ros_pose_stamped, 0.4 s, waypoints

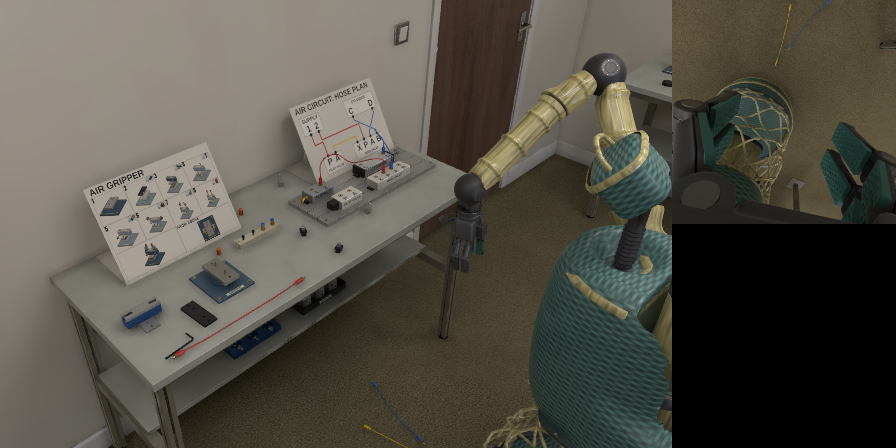R 466 -9 898, -9 -2 -100, 23 -97 0, 90. Base. Camera -335 1255 2029, 60 -56 -57, -68 -73 0
pose: {position: {x: 0.4659, y: -0.0090, z: 0.8983}, orientation: {x: 0.992, y: 0.116, z: -0.048, w: 0.005}}
gripper: {position: 0.0898}
base: {forward: 0.0000, left: 0.0000, turn_left: 0.000}

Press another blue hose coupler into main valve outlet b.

pose: {position: {x: 0.4657, y: -0.0082, z: 0.8005}, orientation: {x: 0.992, y: 0.116, z: -0.048, w: 0.005}}
base: {forward: -0.0001, left: 0.0000, turn_left: 0.000}
